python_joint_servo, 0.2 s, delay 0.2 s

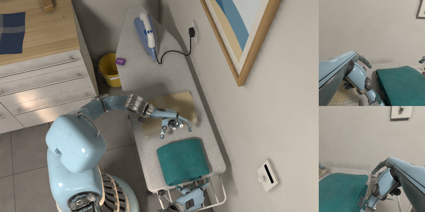R joints 20 65 -3 136 55 -58 73, 500 -144 957, 0 64 -77, 100 0 0, 72, tips 16 23 126, 16 155 127, 7 69 81, -9 63 71, -21 61 63. L joints 25 39 0 138 46 -80 63, 500 103 956, 0 -65 -76, -100 0 0, 73, tips 16 -23 126, 16 -156 127, 7 -69 81, -10 -63 71, -21 -61 63. Torso joints 310. Camera 289 -427 2337, 11 44 -89, 97 -26 -1
right.servo_j([0.343, 1.134, -0.051, 2.376, 0.960, -1.013, 1.273])
right.gripper.move(0.072)
right.move_thumb(0.016, 0.023, 0.126)
right.move_index(0.016, 0.155, 0.127)
right.move_middle(0.007, 0.069, 0.081)
right.move_ring(-0.009, 0.063, 0.071)
right.move_little(-0.021, 0.061, 0.063)
left.servo_j([0.436, 0.689, 0.006, 2.411, 0.804, -1.392, 1.102])
left.gripper.move(0.073)
left.move_thumb(0.016, -0.023, 0.126)
left.move_index(0.016, -0.156, 0.127)
left.move_middle(0.007, -0.069, 0.081)
left.move_ring(-0.010, -0.063, 0.071)
left.move_little(-0.021, -0.061, 0.063)
torso.move(0.310)

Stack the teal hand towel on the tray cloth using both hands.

right.servo_j([0.271, 1.046, -0.137, 2.350, 0.819, -0.946, 1.234])
right.gripper.move(0.073)
right.move_little(-0.020, 0.061, 0.062)
left.servo_j([0.321, 0.638, -0.061, 2.381, 0.704, -1.270, 1.032])
left.gripper.move(0.074)
left.move_thumb(0.016, -0.022, 0.126)
left.move_little(-0.020, -0.060, 0.062)
